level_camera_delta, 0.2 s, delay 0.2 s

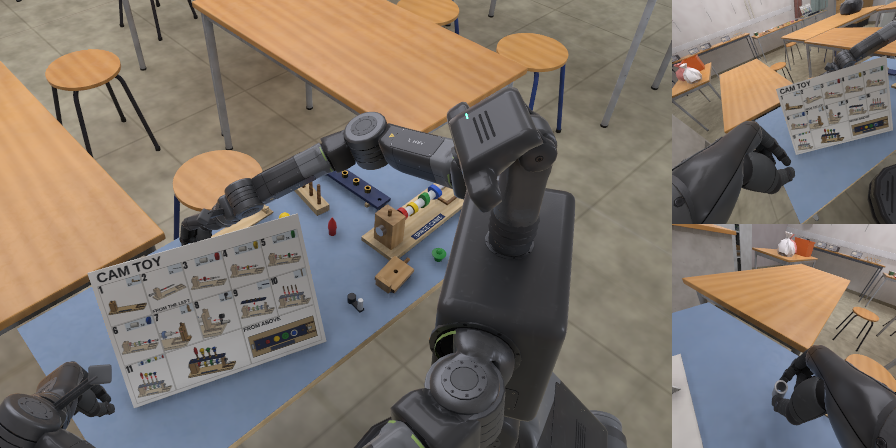R -345 1076 946, -23 91 -33, -82 -1 57, 6, tips 15 32 124, 16 62 125, 6 44 67, -10 40 59, -21 40 53. L -348 827 435, 29 94 19, 53 0 -85, 0, tips 15 -38 125, 16 -56 126, 6 -44 74, -10 -40 66, -21 -39 60. Base. Camera 1878, 0 72 70, 100 0 0

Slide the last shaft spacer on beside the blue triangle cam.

R500498500500500500494t501511497i501490497m500500497r500501498l500501498 L500500500500500500501t500500500i500500500m500500500r500500500l500500500 B500500500
